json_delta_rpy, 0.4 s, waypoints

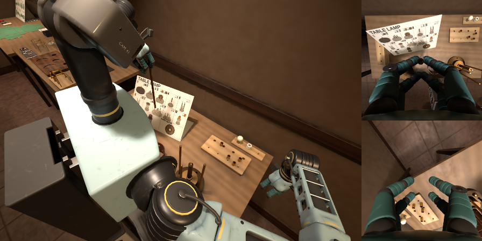R 480 -327 190, 0 0 -100, -96 29 0, 28, tips 18 -22 131, 19 22 131, -19 22 131, -19 -22 131. L 294 298 494, 30 7 -95, 21 -98 -1, 4, tips 19 9 130, 19 -11 131, -19 -6 130, -19 4 130. Base. Camera 22 -312 857, 42 55 -72, 81 -59 2

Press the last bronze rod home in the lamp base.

{"right": {"position": {"x": 0.2, "y": -0.5, "z": -0.2}, "rotation": {"roll": 0.1, "pitch": 0.0, "yaw": 0.0}, "grip": 0.24, "index": {"index_x": 0.0, "index_y": 0.1, "index_z": -0.1}, "middle": {"middle_x": 0.0, "middle_y": -0.4, "middle_z": 0.4}, "ring": {"ring_x": 0.0, "ring_y": 0.6, "ring_z": -0.8}}, "left": {"position": {"x": 17.1, "y": -165.2, "z": -0.8}, "rotation": {"roll": -0.6, "pitch": 0.1, "yaw": -9.6}, "grip": 0.00, "thumb": {"thumb_x": 0.0, "thumb_y": -11.1, "thumb_z": -5.2}, "index": {"index_x": 0.0, "index_y": 20.0, "index_z": -10.0}, "middle": {"middle_x": 0.0, "middle_y": 17.0, "middle_z": -9.0}, "ring": {"ring_x": 0.0, "ring_y": -17.5, "ring_z": -9.9}}}
